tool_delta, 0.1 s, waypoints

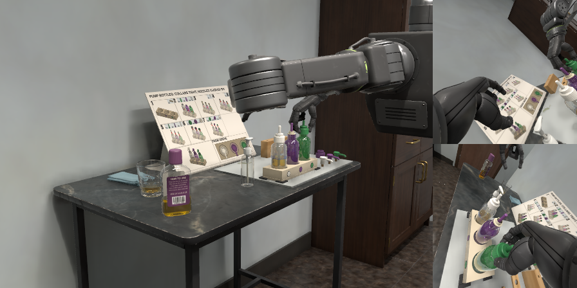R 286 253 1456, 2 100 0, -99 2 -17, 24, tips 13 21 104, 19 58 105, 3 58 105, -8 33 52, -17 33 46. L 82 175 1278, -7 77 64, 8 64 -76, 25, tips 6 -21 104, 17 -79 105, 5 -37 53, -9 -36 47, -17 -35 42. Base. Camera 397, 0 20 98, 100 1 0

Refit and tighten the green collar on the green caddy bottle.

R499501503498501565486t501519494i500490498m502489497r500500498l500500499 L500500500500500500501t500500500i500500500m500500500r501502500l500501501 B500500500
